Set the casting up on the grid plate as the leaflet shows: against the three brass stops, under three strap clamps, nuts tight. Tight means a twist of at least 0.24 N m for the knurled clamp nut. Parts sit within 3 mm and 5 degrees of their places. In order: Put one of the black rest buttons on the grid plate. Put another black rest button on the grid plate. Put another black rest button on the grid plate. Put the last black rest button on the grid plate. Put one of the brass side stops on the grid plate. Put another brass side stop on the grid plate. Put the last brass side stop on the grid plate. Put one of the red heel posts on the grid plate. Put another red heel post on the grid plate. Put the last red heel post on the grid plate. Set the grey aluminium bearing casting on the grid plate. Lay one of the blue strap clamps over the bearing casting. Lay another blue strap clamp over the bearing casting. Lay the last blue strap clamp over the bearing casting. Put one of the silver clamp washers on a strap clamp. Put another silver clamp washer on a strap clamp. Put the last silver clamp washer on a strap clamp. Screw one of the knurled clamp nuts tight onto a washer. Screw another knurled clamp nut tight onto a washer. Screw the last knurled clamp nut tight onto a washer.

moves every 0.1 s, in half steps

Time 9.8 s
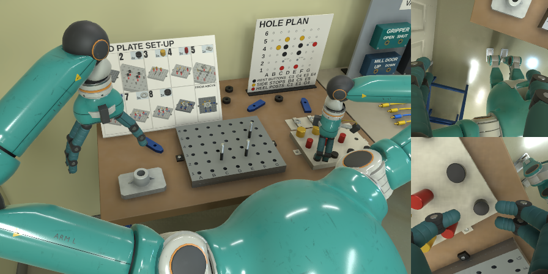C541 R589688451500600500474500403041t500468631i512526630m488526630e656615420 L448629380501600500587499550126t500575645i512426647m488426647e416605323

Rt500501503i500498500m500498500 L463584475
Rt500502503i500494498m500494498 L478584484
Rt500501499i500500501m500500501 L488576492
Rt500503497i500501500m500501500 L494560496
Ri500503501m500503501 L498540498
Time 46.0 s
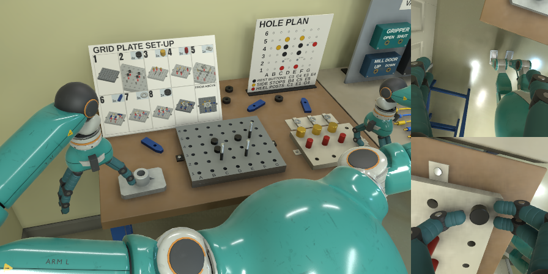C541 R632695463500600500550500413031t500476630i512524631m488524631e665619397 L442652376500600500587500550126t500575645i512426647m488426647e413615311

Ri500495500m500495500
Rt500503500i500495500m500495500
Ri500495500m500495500
Rt500502500i500495500m500495500
Rt500503500i500495500m500495500
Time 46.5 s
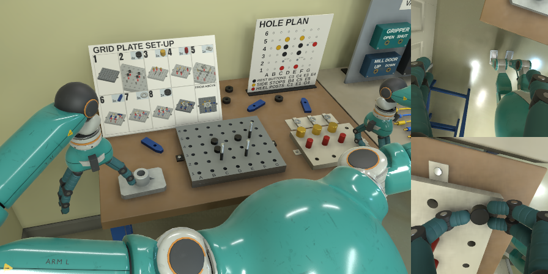C541 R632695463500600500550500413019t500480630i512517631m488516631e665619397 L442652376500600500587500550126t500575645i512426647m488426647e413615311

Rt500504500i500495500m500495500
Rt500499500i500499500m500495500
Rt500501499i500499499m500499499
Rt500503498i500497498m500498498
Rt500504497
Rt500503498i500498499
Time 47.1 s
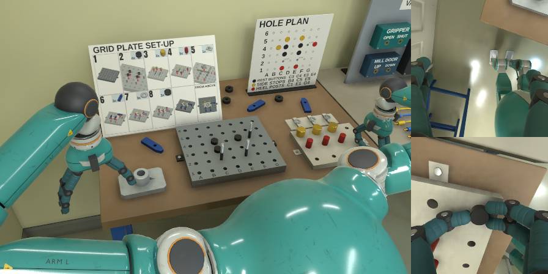C541 R632695463499600500550500413016t500481629i512515631m488515631e665619397 L442652376500600500587500550126t500575645i512426647m488426647e413615311

Rt500504499i500497499m500497499
R500498500i500496499
R500496500
R500492500i500496498m500496498
R500488500
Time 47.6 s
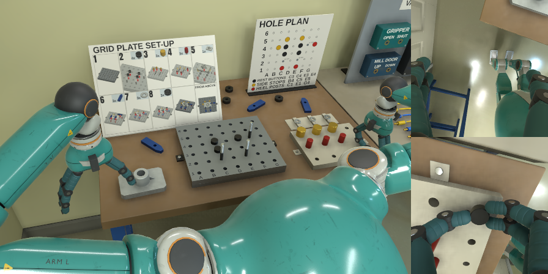C541 R632694463499600500550500413016t500481630i512515631m488515631e665619397 L442652376500600500587500550126t500575645i512426647m488426647e413615311

R500482500
R502476500e502506494
R502480500t500504498
hold
Ri500496498
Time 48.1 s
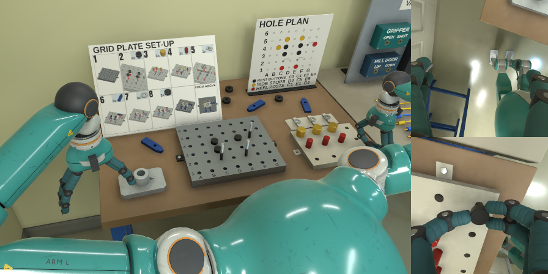C541 R632690463500600500550501413016t500482629i512515631m488515631e665619396 L442652376500600500587500550126t500575645i512426647m488426647e413615311

hold
hold
R492480500500498500500m500495498
R480462500500496500500i500495497
R452456499500492500500
R424460498500486500500
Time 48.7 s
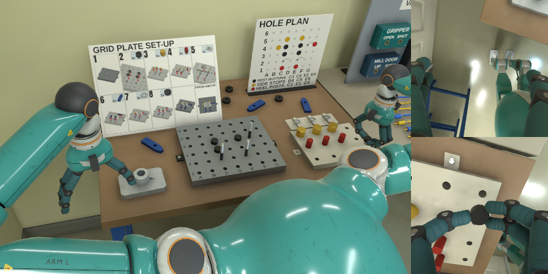C541 R627683463500600500553501415016t500482629i512515631m488514631e664619398 L442652376500600500587500550126t500575645i512426647m488426647e413615311

R406472498500482500500e491506554
R398484498500482500500e487510570
R394492498500482500500e480506578
R394498498500480500500e472504585
R394502498498480500500e462508593
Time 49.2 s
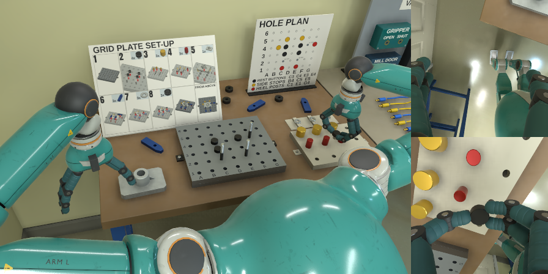C541 R599679462500600501567500426016t500482629i512515631m488514631e660620417 L442652376500600500587500550126t500575645i512426647m488426647e413615311

R394500498500480500500
R394500498500480500500
R394498498500482502500
R396500498500482502500
R396500498500480500500
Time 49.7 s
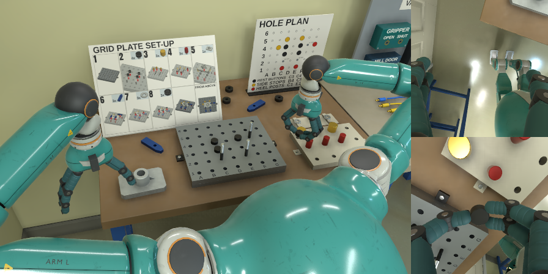C541 R570679461500600500580500439016t500482629i512515631m488514631e643623443 L442652376500600500587500550126t500575645i512426647m488426647e413616311

R394500498500480500500e408508576
R394502496500480502500
R394504496500480502500
R396508498500482500500
R404518498502484500500
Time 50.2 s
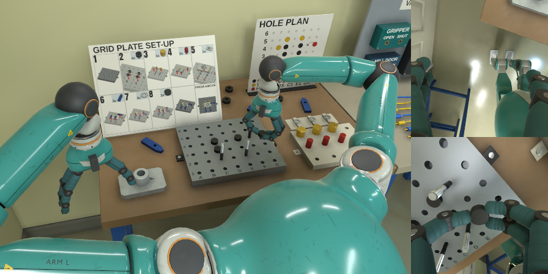C541 R541680459501600500589499455016t500481629i512515631m488514631e616626461 L442652376500600500587500550126t500575645i512426647m488426647e413616311

R420528498502486502500
R452532499500490502500
R482530500
R498518500
hold
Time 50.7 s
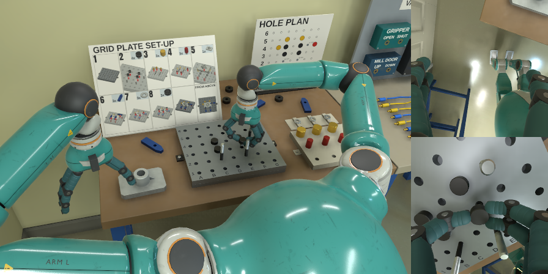C541 R529687459500600500593500462016t500481629i512515631m488514631e604631465 L442652376500600500587500550126t500575645i512426647m488426647e413616311

hold
R500500500
R500502500
R502504500
R502508500
R500510500
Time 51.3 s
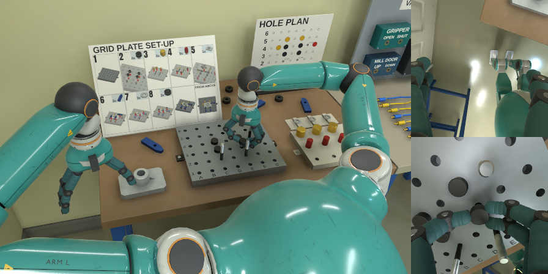C541 R529688459500600500592500462016t500481629i512515631m488514631e605631465 L442652376500600500587500550126t500575645i512426647m488426647e413616311

R500510500
R500508500
hold
R500502500
hold
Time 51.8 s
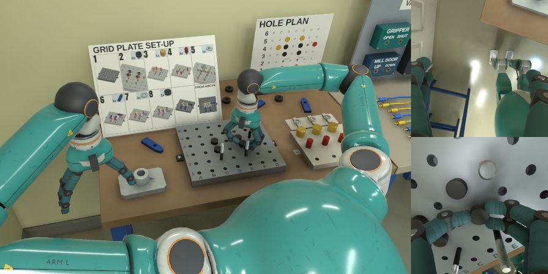C541 R529690459500600500592500462016t500481629i512515631m488514631e605632465 L442652376500600500587500550126t500575645i512426647m488426647e413616311

hold
hold
R500506500t500504499m500495496
R500510500
R500512500
R500508500
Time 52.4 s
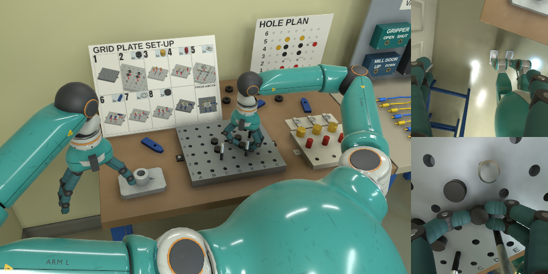C541 R529692459500600500592500462016t500481630i512514631m488514630e605633465 L442652376500600500587500550126t500575645i512426647m488426647e413616311

R500504500
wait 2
Rt500502499i500498499m500498499
R500498500500502500500t500501500i500499500m500499500
Rt500498500i500502500m500502500
Rt500497500i500503500m500503500
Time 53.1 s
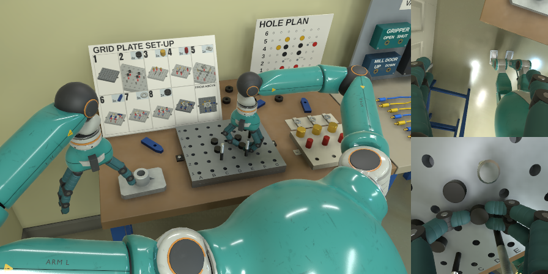C541 R529692459500600500592500461017t500480630i512515631m488515631e605633465 L442652376500600500587500550126t500575645i512426647m488426647e413616311

Rt500496500i500504500m500505500
R500496500t500494500i500508500m500507500
R500484500t500497500m500506500e500486498
R500466500500498500500
R500442500
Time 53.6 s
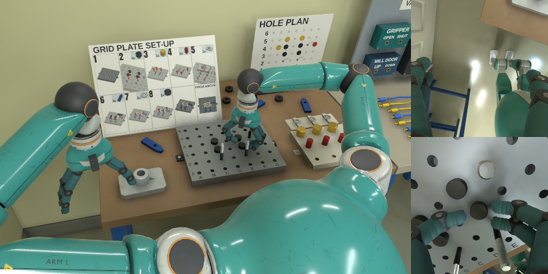C541 R529689459500600500592500462030t500475630i512523631m488522631e605631465 L442652376500600500587500550126t500575645i512426647m488426647e413616311

R500426500m500501500
R500422500m500501500
R500428500
R500446500
R498466500
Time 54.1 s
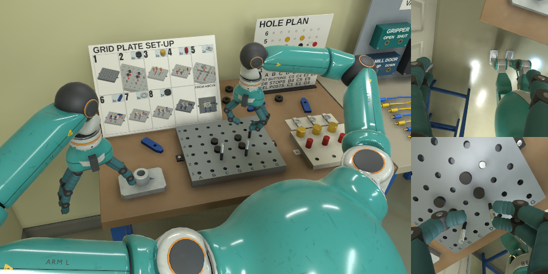C541 R529670459500600500592500462031t500475630i512524631m488523631e604623464 L442652376500600500587500550126t500575645i512426647m488426647e413616311

R498484500
hold
R500500500
hold
B501500500
B510500500
B524500500
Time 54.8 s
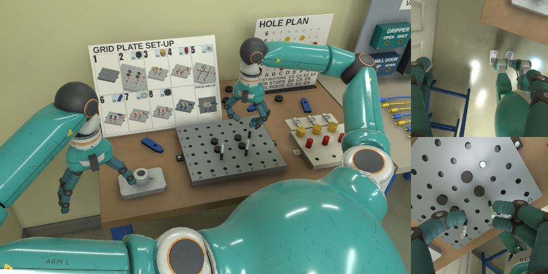C541 R529667459500600500593500462031t500475630i512524631m488523631e602623465 L442652376500600500587500550126t500575645i512426647m488426647e413616312

B535500500
B536500500
B525500500
hold
hold
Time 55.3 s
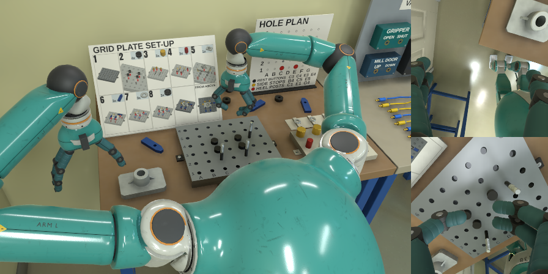C541 R521668474500600500593499462031t500475630i512524631m488523631e595623477 L433652391500600499587500550126t500575645i512426647m488426647e406616325

hold
hold
hold
hold
hold
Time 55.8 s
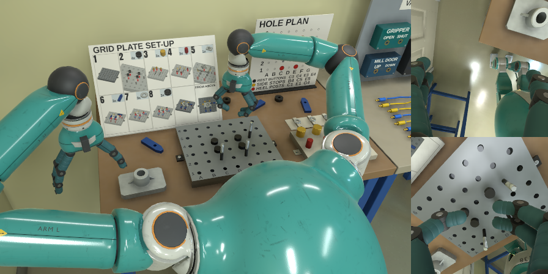C541 R522668472500600500593500462031t500475630i512524631m488523631e596623477 L434652389500600500587500550126t500575645i512426647m488426647e406616324

hold
hold
hold
Rt500496504i500504504m500504504
Rt500484513i500517513m500518513
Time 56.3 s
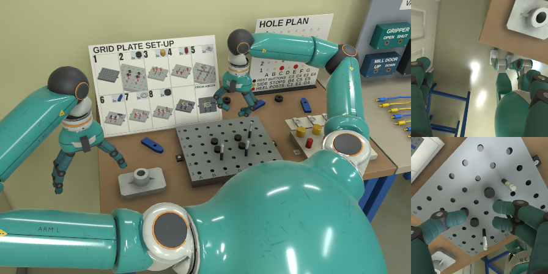C541 R522668472500600500593500462033t500474631i512524632m488524631e596623477 L434652389500600500587500550126t500575645i512426647m488426647e406616324

Rt500464517i500536517m500536517
Rt500460512i500539512m500540512
Rt500469504i500533503m500533504
Rt500481498
Ri500509498m500508498
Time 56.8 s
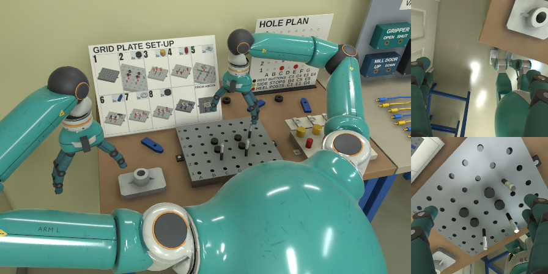C541 R522668472500600500593500462124t500429647i512570647m488571647e596623477 L434652389500600500587500550126t500575645i512426647m488426647e406616324

Rm500503499
R502500500t500502500i500498500m500499500
R518500502t500513500i500489500m500490500
R538500505500502500500i500488500m500488500
R566500507500506500500t500511500i500489500m500489500
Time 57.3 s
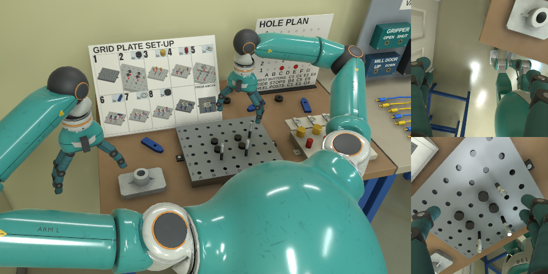C541 R527668473500600500592500461108t500437646i512562647m488563647e600623476 L434652389500600500587500550126t500575645i512426647m488426647e406616324

R588500512500506500500t500507500i500489500m500489500
R602500512500506500500t500505500i500489500m500489500
R606500512498508500500t500505500i500489500m500489500
R606500514498508500500t500505500i500489500m500489500
R608502514500506498500t500507500i500489500m500489500
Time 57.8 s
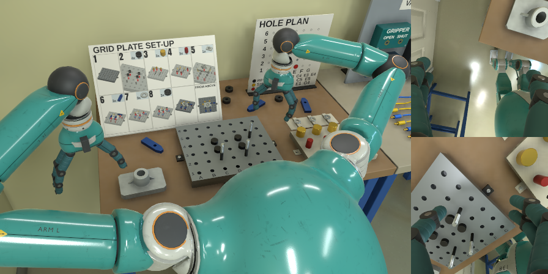C541 R556668477499600500589500455085t500445646i512547647m488548647e626623464 L434652389500600500587500550126t500575645i512426647m488426647e406616324

R606510512500506498500t500508500i500488500m500489500
R602522512500506500500t500508500i500488500m500489500
R590538512500506500500t500508500i500488500m500488500
R572552510500506498500t500508500i500495500m500489500
R544552505t500509500i500495500m500495500
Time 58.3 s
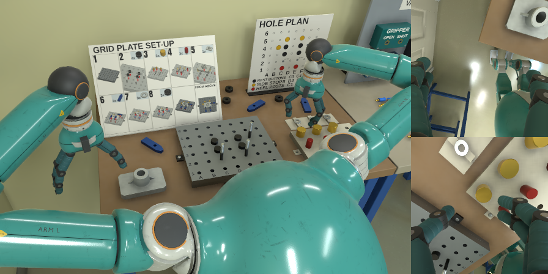C541 R579677480500600500587500450058t500457646i512533647m488532647e645621444 L434652389500600500587500550126t500575645i512426647m488426647e406616324

R518542502t500510500i500496500m500496500
R504524502500500500500t500511500
R502508500t500502499i500496499m500495499
Rt500502500i500499500m500499500
Rt500503500
R498502500t500504500m500501500
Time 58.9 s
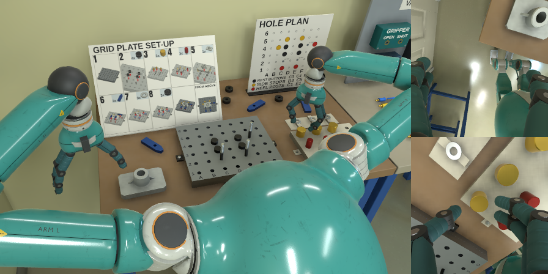C541 R581682480500600500587500450045t500467646i512529647m488528647e646621442 L434652389500600500587500550126t500575645i512426647m488426647e406616324

R498516500
R498532498
R498534498
R498528500
R500516500
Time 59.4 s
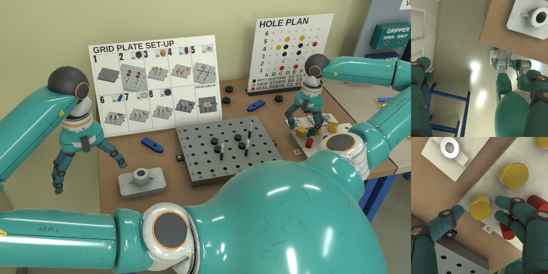C541 R580689480500600500587500450042t500469646i512529647m488529647e645621443 L434652389500600500587500550126t500575645i512426647m488426647e406616324

hold
R500500500
hold
Rt500503500i500497500m500497500
Rt500506500i500494500m500495500
hold
Rt500506500i500494500m500495500
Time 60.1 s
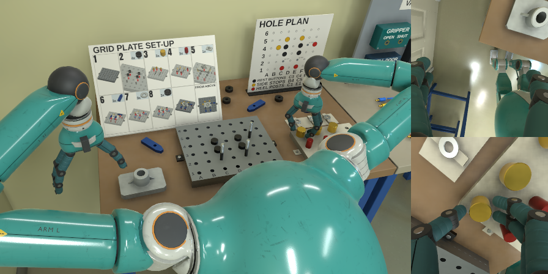C541 R580689480500600500587500450034t500474646i512525647m488525647e645621443 L434652389500600500587500550126t500575645i512426647m488426647e406616324

Rt500506500i500494500m500495500
Rt500506500i500494500m500495500
Rt500506500i500494500m500495500
Rt500500499i500499500m500495500
Rt500500499m500498500
R500496500t500507498i500495498m500497499
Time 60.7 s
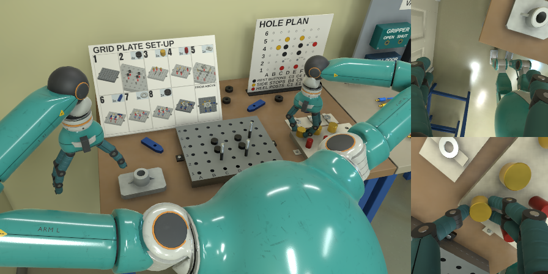C541 R580689480500600500587500450024t500478646i512520647m488519647e645621443 L434652389500600500587500550126t500575645i512426647m488426647e406616324

R500490500t500512496i500491497m500495498
R500480500t500512496m500494497
R500470500i500491497
R500476500t500510497m500493498
Rt500511497i500490497m500492498
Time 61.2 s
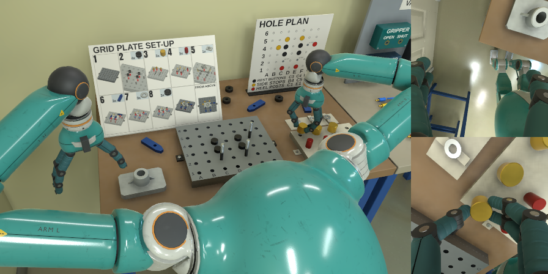C541 R580684480500600500587500450021t500480645i512519647m488519646e646621443 L434652389500600500587500550126t500575645i512426647m488426647e406616324

R500498500t500512496i500489496m500491497
Rt500513495i500488496m500490497
R500498500
R498482500
R494462498500502500500t500513495
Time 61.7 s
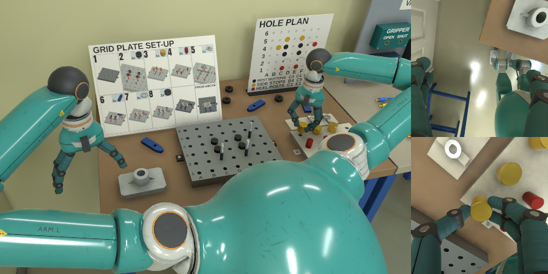C541 R580683480500600500587500450021t500481645i512519647m488519646e646621443 L434652389500600500587500550126t500575645i512426647m488426647e406616324

R484442496500504500500
R468426493500508500500
R446428491500516500500
R424440484500520500500
R408460482500524500500e432498571
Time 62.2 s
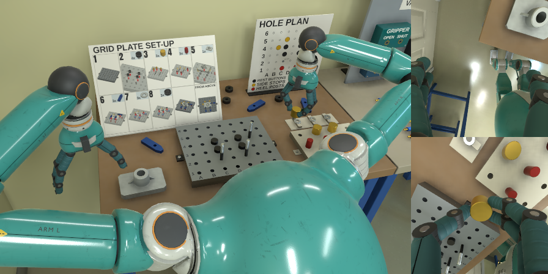C541 R569665478500600500581500441021t500481645i512519647m488519646e638622453 L434652389500600500587500550126t500575645i512426647m488426647e406616324

R402478480500526500500e423494568
R400488478500528500500
R398496478500528500500
R398498480500528500500
R398500478500528500500
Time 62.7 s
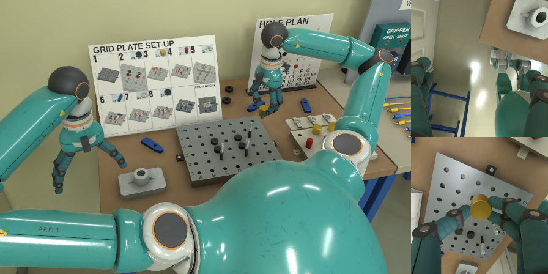C541 R541662471501600500563500422020t500481645i512519647m488518646e614621470 L434652389500600500587500550126t500575645i512426647m488426647e406616324

R398500478500528502500e401492534
R398500478500528502500e401486524
R400504478502528502500
R400510480502526500500
R404524480500526500500
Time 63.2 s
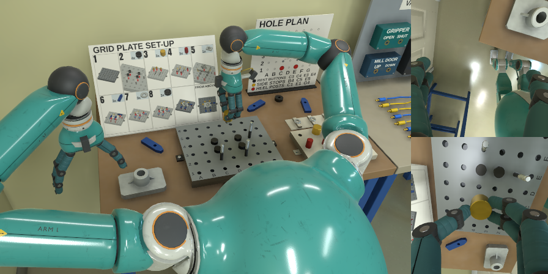C541 R513663465501600500540500408020t500481645i512519647m488518646e586619477 L434652389500600500587500550126t500575645i512426647m488426647e406615324

R410540480500524502500
R432558485502518502500
R458570491502512502500
R480562498
R494544500500502500500
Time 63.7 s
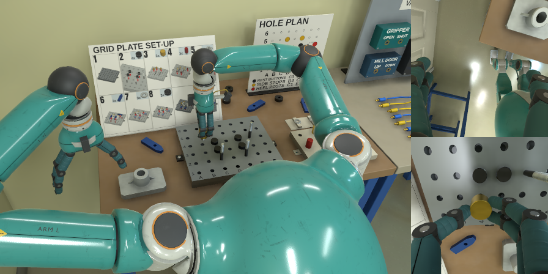C541 R497678461500600500526500403020t500481645i512519647m488518646e571625478 L434652389500600500587500550126t500575645i512426647m488426647e406616324

R500522498
hold
R500500500
hold
hold
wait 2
